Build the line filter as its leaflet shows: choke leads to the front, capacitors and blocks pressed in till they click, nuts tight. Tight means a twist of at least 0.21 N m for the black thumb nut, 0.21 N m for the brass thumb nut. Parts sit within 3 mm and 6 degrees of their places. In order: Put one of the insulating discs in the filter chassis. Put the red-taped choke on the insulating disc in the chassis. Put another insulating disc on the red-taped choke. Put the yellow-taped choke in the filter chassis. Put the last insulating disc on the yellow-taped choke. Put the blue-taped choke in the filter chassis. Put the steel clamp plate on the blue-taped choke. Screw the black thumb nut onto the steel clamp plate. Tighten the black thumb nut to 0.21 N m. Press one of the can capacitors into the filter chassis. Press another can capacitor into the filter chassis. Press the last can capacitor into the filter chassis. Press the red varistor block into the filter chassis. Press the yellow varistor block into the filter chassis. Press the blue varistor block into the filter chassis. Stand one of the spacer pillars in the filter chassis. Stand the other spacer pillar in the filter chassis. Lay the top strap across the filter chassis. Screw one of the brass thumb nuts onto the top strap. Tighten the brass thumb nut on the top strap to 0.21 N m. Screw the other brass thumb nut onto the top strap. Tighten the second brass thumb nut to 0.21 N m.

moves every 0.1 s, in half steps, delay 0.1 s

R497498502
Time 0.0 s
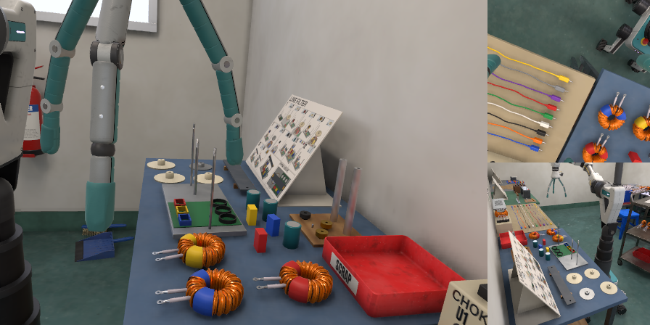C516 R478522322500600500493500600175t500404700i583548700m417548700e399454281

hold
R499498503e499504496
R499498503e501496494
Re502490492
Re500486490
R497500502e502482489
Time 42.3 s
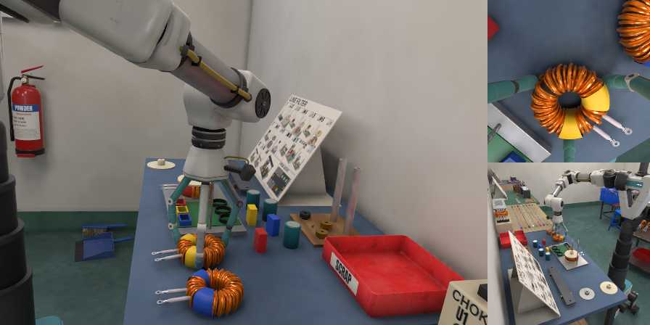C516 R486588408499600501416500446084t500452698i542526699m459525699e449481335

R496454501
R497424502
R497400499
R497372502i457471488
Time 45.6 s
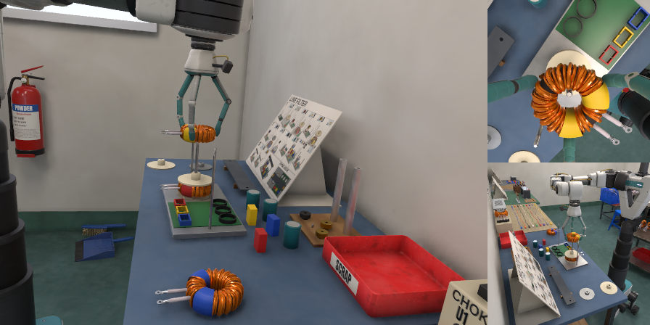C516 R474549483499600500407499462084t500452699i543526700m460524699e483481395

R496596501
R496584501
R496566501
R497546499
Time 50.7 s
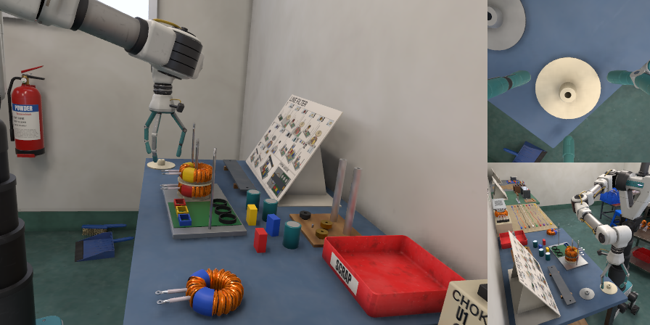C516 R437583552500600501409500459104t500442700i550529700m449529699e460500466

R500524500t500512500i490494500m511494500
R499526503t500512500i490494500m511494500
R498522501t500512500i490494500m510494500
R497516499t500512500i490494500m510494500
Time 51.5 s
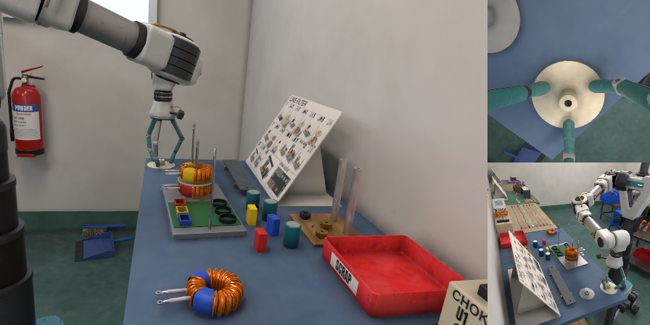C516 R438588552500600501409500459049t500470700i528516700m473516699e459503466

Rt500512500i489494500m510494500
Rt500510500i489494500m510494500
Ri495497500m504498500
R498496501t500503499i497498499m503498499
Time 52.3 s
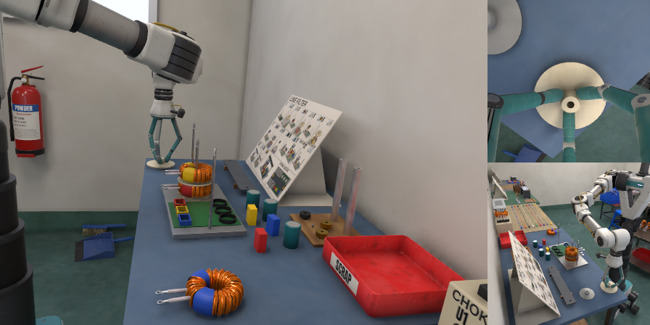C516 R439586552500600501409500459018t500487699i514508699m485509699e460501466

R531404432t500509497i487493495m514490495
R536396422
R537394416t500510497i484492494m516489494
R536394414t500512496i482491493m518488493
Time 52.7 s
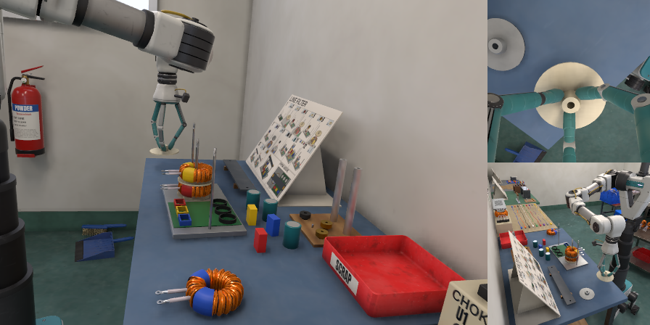C516 R443572542500600502409501459018t500487699i514508699m485509699e469494456

R538394415t500514496i481491493m520487492
R542396413
R547398409
R549400405t500513495m519488492
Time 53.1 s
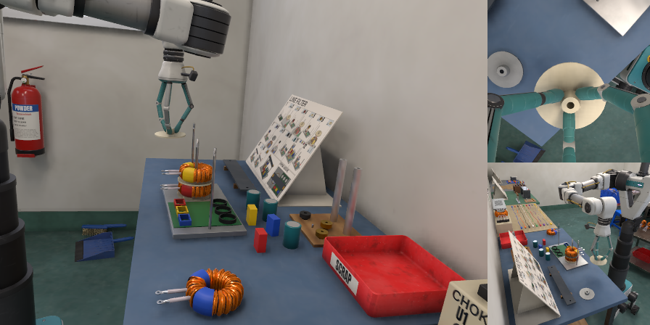C516 R450554528500600502409501459018t500487699i513508699m485509699e477486442

R551404399
R551410391
R554426385t500511496i483492493m518489493
R558444380t500508498i487494496m514491495
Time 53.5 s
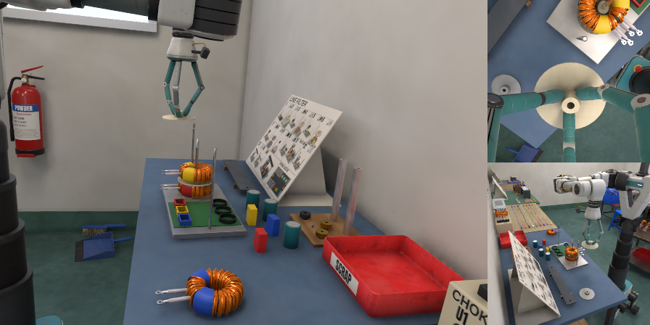C516 R459538511500600502409501459018t500487699i513508699m485509699e482478425

R561474377m514490494
R563502383i486495495m515490494
R550536407
R536560436i487495495m515491494
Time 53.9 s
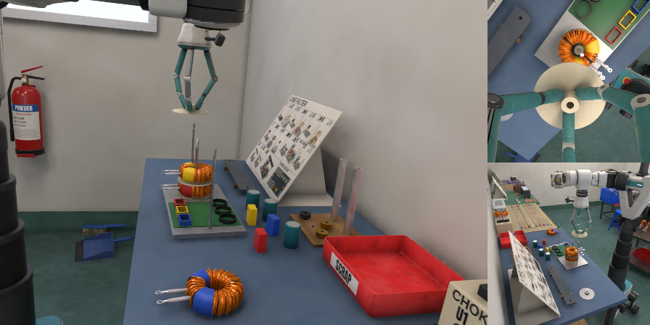C516 R469533491500600502409501459018t500486699i513508699m485509699e484476404

R518566466
R507556485497500499500
R501534497
hold
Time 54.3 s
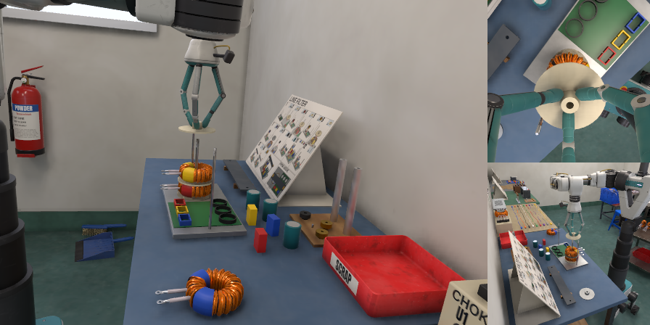C516 R474542482500600501409500459018t500486699i513508699m484508699e482481395

hold
R496500501
hold
hold
hold
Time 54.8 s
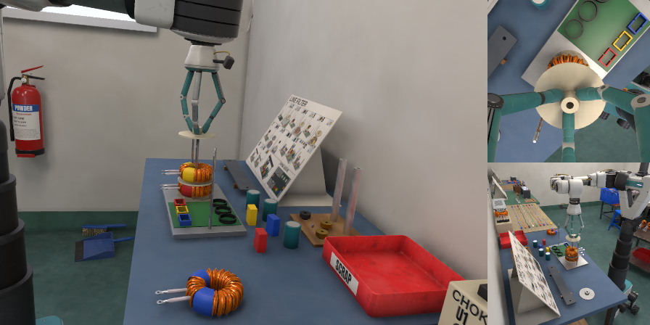C516 R474545482500600501409500459018t500486699i513508699m484508699e482482395

hold
R502500499503500501500
R506502498504500502500
R506506498
R502508499
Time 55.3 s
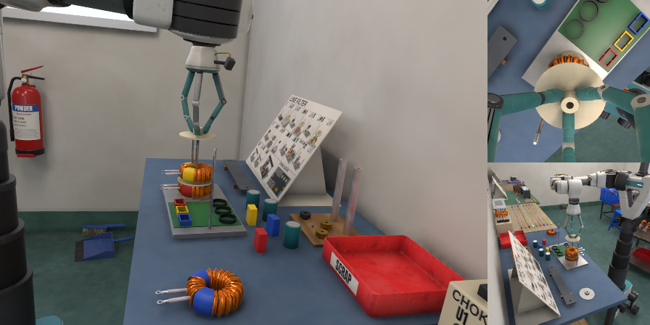C516 R475545482499600501409500459018t500486699i513508699m484508699e482482394

R498510501
R498510501
R497510502
R496508501i488495496m516492494
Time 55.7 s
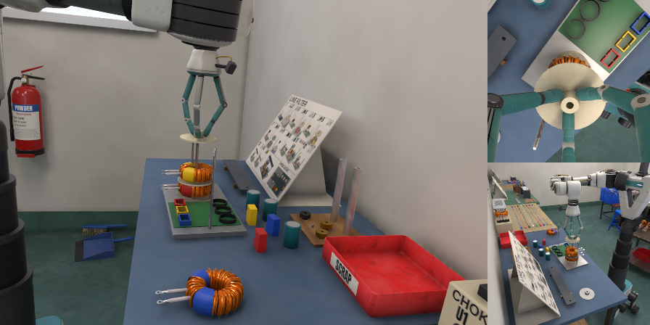C516 R476547482499600502409500459018t500486699i513508699m485508699e482483393

R498498501t499512496i485493495m519490493
R498492501t499512496i484492494m520490492
Rt499512496
R497494499t499512496i483492494m519489493
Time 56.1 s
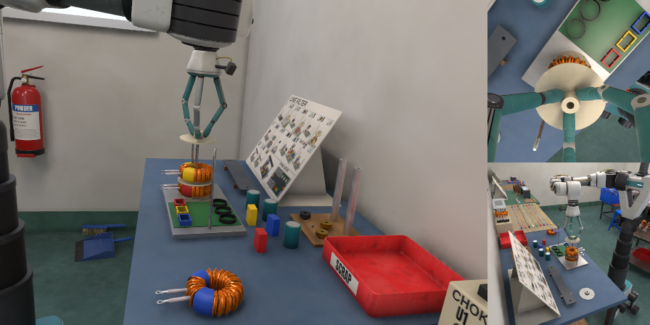C516 R476547482499600502409500459018t500487699i513508699m485509699e482483393

hold
hold
hold
R495496503t499510497i486494495m517490493
R493492505496500498500t499508497i488495496m516491494
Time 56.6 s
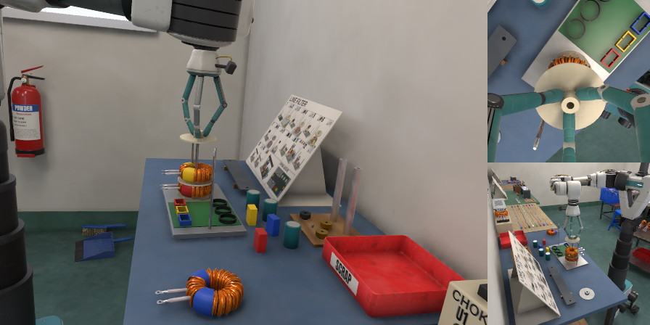C516 R476547482499600502409500459018t500487699i513508699m485509699e482483393

R493494505m517490494
R493502505
R495508503
R496512501
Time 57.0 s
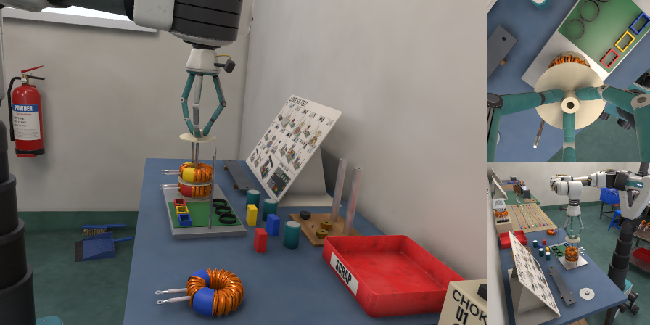C516 R475547483500600501409500459018t500487699i513508699m485509699e482483395

hold
hold
hold
R498522501
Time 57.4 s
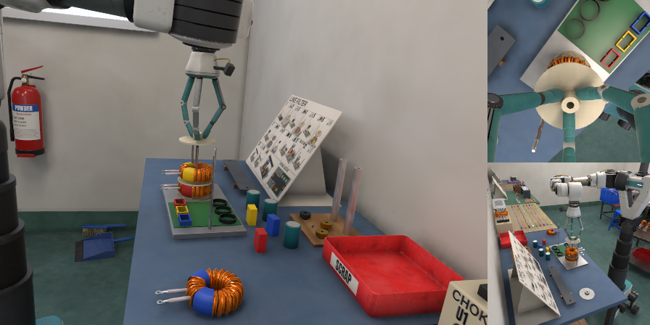C516 R475548482500600501409500459018t500487699i514508699m485509699e482483395

R500548500
R500570500
R502578499
R500568500
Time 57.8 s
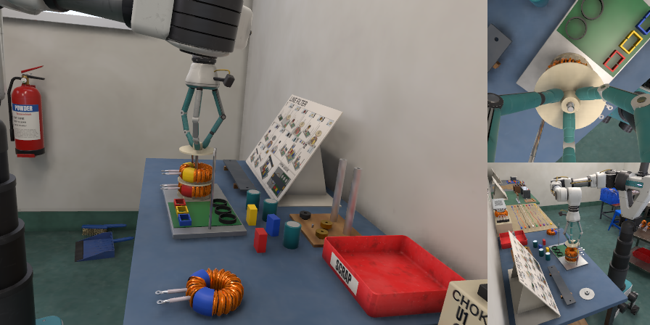C516 R475555482499600500409500459018t500487699i514508699m485509699e482486394

R498552501
R498530501t499509498i486495496m518489493
Ri486495495m519488492
Rt499509497
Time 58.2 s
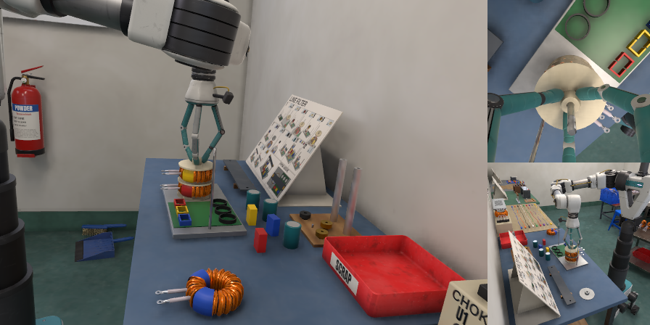C516 R475565482499600500409500459018t500487699i513509699m485509699e481491394

Rt499510497i484494495
Rt499511496i482493493m520488491
Rt499512496i481492493m521487491
Rt500506498i490496497m511493496
Rt500499500i500500501m500500501
R497498499i501501500m499500500
Rt500498500i501501500m499501500
R498492494t500498500i502501499m499501499
R500478486t500497500i502501500m498501500
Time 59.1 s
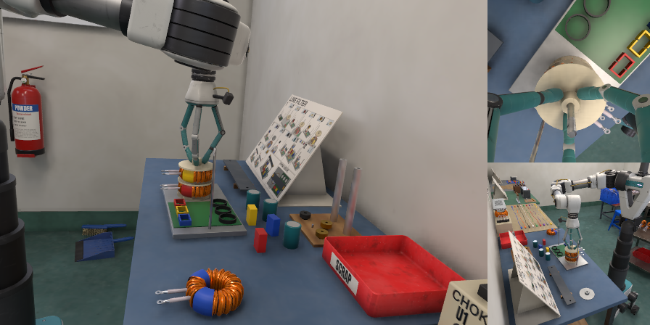C516 R476565482499600501409500459023t500485699i515510699m482511700e481491394

R505470462t500490500i507504500m493504500
R511472429500498500500t500485500i512506500m488507499
R519484397t500482500i515508500m483509499
R520496374500496500500t500483500i516508500m483509499
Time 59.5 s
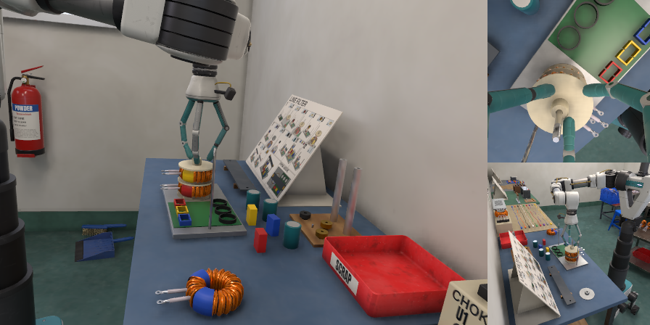C516 R477561475500600501409500459047t500471699i524515699m472517699e480489388

R522506363500494500500t500483500i515508500m486508500
R522510360500492500500t500484500i515508500m488507500
R521512359498492501500t500483500i515509500m488507501
R519510363498492501500t500484500i515509500m487508500
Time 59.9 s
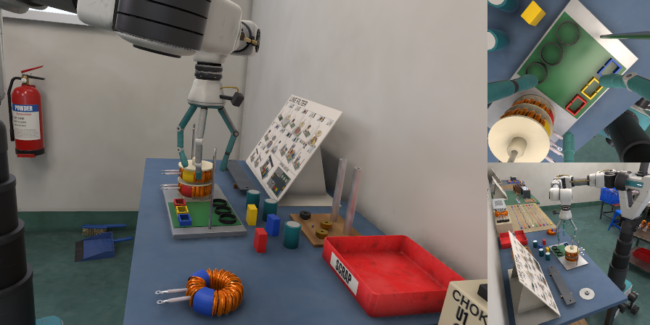C516 R481563452500600501410500456092t500449699i544525699m453527699e473487366

R519508363t500483500i515509500m486508500
R521508361499494498500t500484500i515508500m485509500
R523508358499494498500t500486500i512507500m488507500
R522508356499492498500t500492500m495503500
